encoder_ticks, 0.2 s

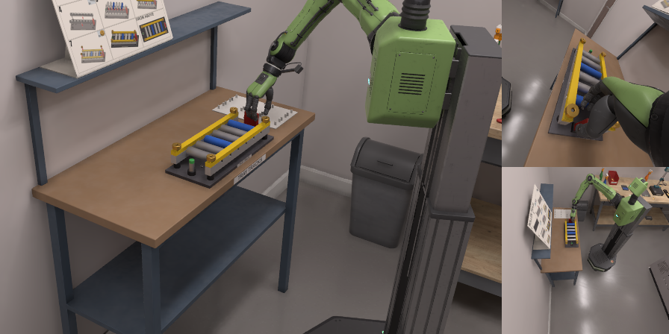R joints -53 114 95 20 73, 427 -408 91, -1 -6 -100, 67 74 -5, 38, tips 15 21 124, 24 73 125, 6 74 126, -10 40 66. Torso joints 782. Base. Camera 319 1519 964, 6 -87 -49, -99 -9 5
1440,3347,3134,2277,2882,38,15,21,124,24,73,125,6,74,126,-10,40,66,782,0,0,2048

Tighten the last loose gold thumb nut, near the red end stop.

1443,3336,3144,2297,2851,38,15,20,124,24,73,125,6,74,126,-10,40,66,782,0,0,2048
